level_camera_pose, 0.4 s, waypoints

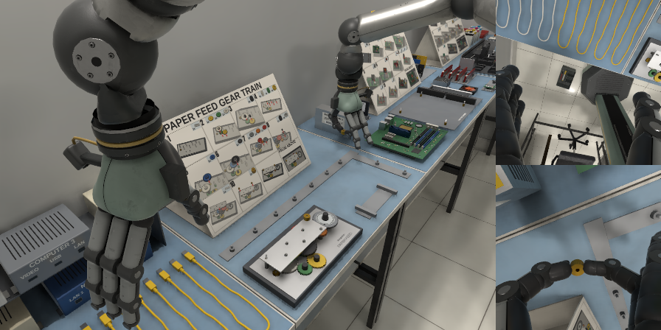R 278 558 1009, 2 100 -3, 51 -4 -86, 11, tips 0 -16 129, 23 88 141, 0 12 130, -23 83 143. L -114 306 287, 0 100 0, 49 0 87, 126, tips 0 76 145, 23 -74 147, 0 -74 147, -23 -74 147. Base. Camera 1426, -3 55 84, 100 5 0
R569639502502600497551496414011t500500500i500500500m500500500r500500500 L472576322500600500549500587126t500500500i500500500m500500500r500500500 B500500500

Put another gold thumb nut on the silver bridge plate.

R558633464502600497558497419000t500503499i500504497m500496498
